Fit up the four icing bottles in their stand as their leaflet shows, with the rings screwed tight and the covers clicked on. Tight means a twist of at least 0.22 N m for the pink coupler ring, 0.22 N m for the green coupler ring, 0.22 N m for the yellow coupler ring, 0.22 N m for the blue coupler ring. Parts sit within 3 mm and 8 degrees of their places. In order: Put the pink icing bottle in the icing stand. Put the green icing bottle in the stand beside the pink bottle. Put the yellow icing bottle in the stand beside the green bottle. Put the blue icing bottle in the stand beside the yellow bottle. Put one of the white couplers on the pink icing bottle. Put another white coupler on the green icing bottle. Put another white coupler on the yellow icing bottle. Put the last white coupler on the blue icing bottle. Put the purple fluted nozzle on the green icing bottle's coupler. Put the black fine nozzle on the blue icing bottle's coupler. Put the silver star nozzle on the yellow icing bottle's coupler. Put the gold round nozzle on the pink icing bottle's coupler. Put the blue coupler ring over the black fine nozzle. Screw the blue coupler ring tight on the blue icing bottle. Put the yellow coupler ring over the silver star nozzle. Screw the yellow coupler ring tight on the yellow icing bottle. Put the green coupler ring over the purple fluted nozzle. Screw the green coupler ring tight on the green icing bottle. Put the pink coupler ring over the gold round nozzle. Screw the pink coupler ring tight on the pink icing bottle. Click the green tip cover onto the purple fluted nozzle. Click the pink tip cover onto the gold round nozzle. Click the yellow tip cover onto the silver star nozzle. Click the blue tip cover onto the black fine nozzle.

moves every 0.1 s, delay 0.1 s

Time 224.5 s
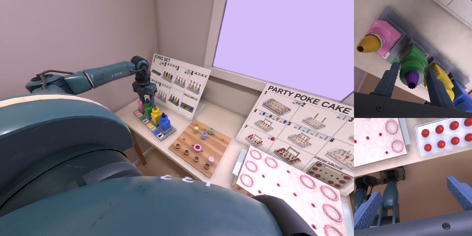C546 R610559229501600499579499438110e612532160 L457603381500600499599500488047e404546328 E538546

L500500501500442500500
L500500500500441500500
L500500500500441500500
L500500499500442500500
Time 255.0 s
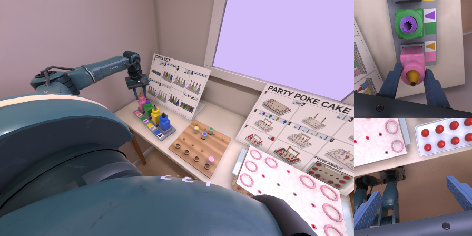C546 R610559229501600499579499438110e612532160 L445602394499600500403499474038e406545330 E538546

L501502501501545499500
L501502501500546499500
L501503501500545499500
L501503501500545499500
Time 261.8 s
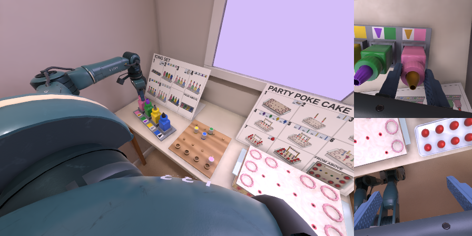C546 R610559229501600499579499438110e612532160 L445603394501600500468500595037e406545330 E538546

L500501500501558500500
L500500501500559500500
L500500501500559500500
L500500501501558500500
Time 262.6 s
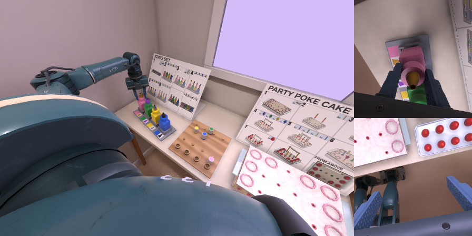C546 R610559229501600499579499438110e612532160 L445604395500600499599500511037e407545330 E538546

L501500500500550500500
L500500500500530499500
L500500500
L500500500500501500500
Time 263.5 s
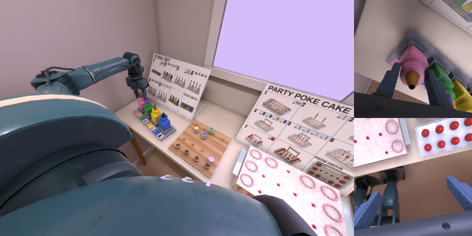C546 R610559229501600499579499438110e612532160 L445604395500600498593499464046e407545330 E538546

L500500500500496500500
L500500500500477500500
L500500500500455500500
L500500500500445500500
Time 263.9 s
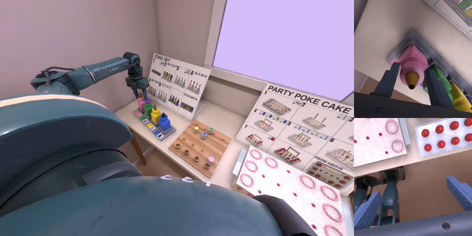C546 R610559229501600499579499438110e612532160 L445604395500600499599499488046e407545330 E538546

L500500500500442500500
L500500500500441500500
L500500500500441500500
L500500500500442500500
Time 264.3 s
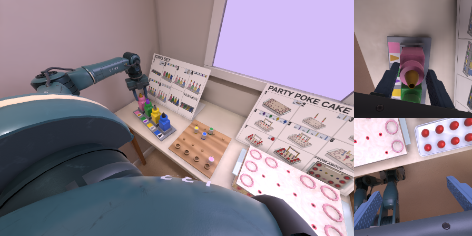C546 R610559229501600499579499438110e612532160 L445604395501600499572499569046e407545330 E538546

L500500500500442500500
L500500500500441500500
L500500500500441500500
L500500500500442500500
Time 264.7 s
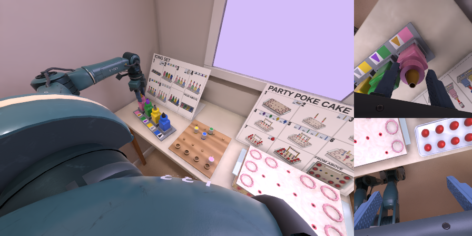C546 R610559229501600499579499438110e612532160 L445604394501600500490500600046e406545330 E538546

L500500500500442500500
L500500500500441500500
L500500500500442500500
L500500500500441500500
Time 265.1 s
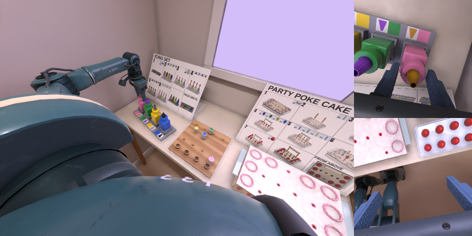C546 R610559229501600499579499438110e612532160 L445604394501600501416500555046e406546330 E538546

L500500500500442500500
L500500500500442500500
L501500500500441500500
L501500500500441500500
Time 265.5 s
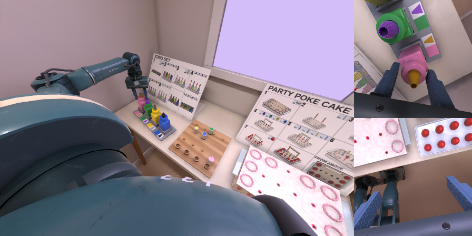C546 R610559229501600499579499438110e612532160 L445604394499600501405500469046e406546330 E538546

L500500500500442500500
L500500500500444500500
L500500500500451500486
L500500500500469500500
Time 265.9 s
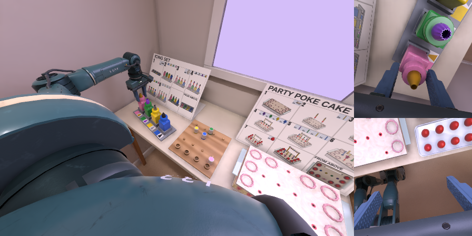C546 R610559229501600499579499438110e612532160 L445604394499600500462500408046e407547330 E538546

hold
hold
L500500500499504500500
L500501500500524500500
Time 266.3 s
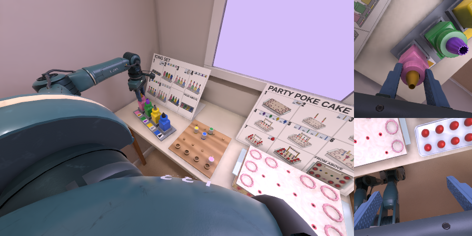C546 R610559229501600499579499438110e612532160 L445604394499600500478500403037e407547330 E538546

L500501500500545500500
L499501500500555500500
L499501500500558500500
L500501500500559500500
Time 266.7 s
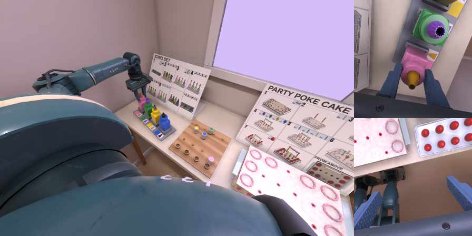C546 R610559229501600499579499438110e612532160 L445604394499600500422499438037e406546330 E538546

L500501501500559500500
L500501501501558500500
L501501501501559500500
L501501501500559500500
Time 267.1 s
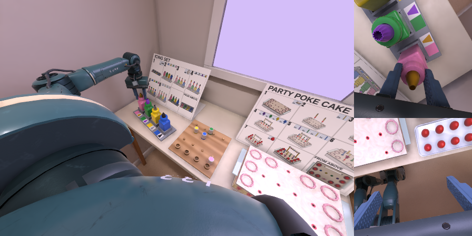C546 R610559229501600499579499438110e612532160 L445604394500600501403499522037e406546330 E538546

L501501501500559500500
L500501500500559499500
L500501500500559499500
L501501500501558500500
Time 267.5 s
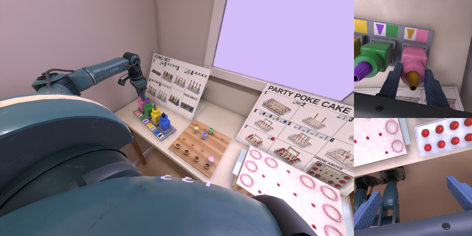C546 R610559229501600499579499438110e612532160 L445604394501600501457500590037e407546330 E538546

L501501500501559500500e500497501
L501502501500559500500
L500502501500558500500
L500501501501558500500
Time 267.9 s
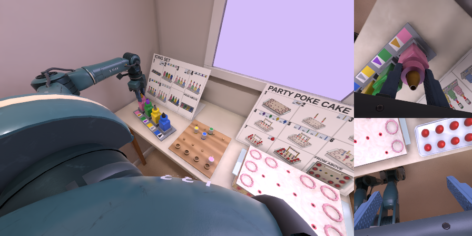C546 R610559229501600499579499438110e612532160 L445604394501600499544500590037e407546330 E538546

L500501501501559499500
L501501501501559499500
L501501501501558500500
L501501501500556500500
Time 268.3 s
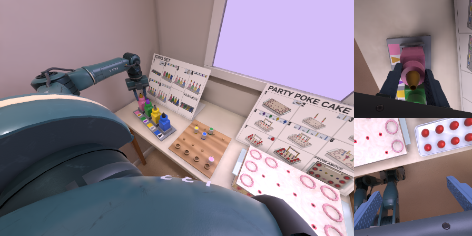C546 R610559229501600499579499438110e612532160 L445604394500600499598500522037e407545330 E538546

L501501501500550499500
L501501501500531499500
hold
hold
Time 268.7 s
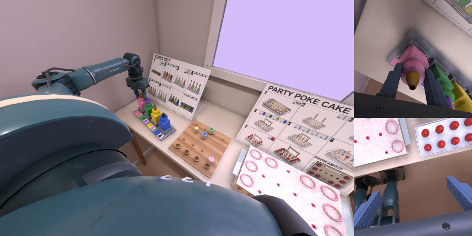C546 R610559229501600499579499438110e612532160 L445604395500600498593500464037e407546330 E538546

hold
L500500501501500500514
L500500501501500500510
hold
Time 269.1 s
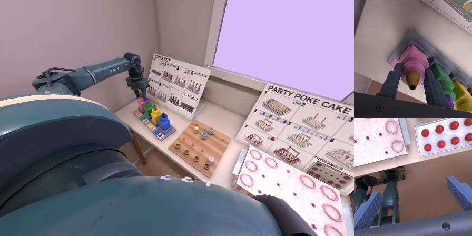C546 R610559229501600499579499438110e612532160 L445604395500600499593500464045e407546330 E538546

hold
L500500499500489499500
L500500499500469500500
L500500500500453500500
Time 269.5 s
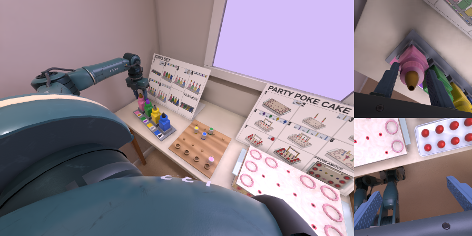C546 R610559229501600499579499438110e612532160 L445604394500600499599500485047e407545330 E538546

L500500500500445500500
L500500500500442500500
L500500500500442500500
L500500500500441500500
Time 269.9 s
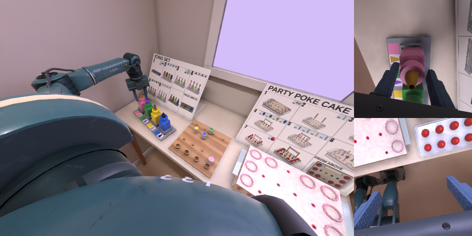C546 R610559229501600499579499438110e612532160 L445604394501600500576500565047e407546330 E538546

L500500500500441500500
L500500500500442500500
L500500500500441500500
L500500500500441500500
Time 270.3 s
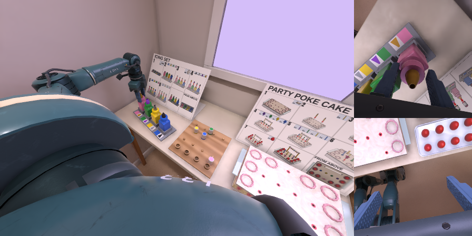C546 R610559229501600499579499438110e612532160 L445604394501600500496500600047e407546330 E538546

L501500500501441500500
L501500500501441500500
L500500500500441500500e500496501
L499500500500441500500
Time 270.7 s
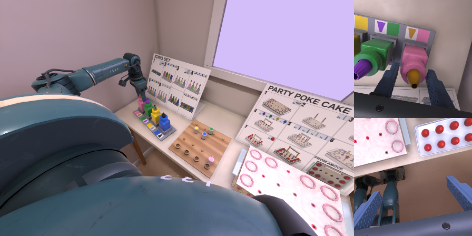C546 R610559229501600499579499438110e612532160 L445604394500600501419499559047e407546330 E538546

L499499500500441500500
L499500500500442500500
L500500500500441500500
L500500500500442500500
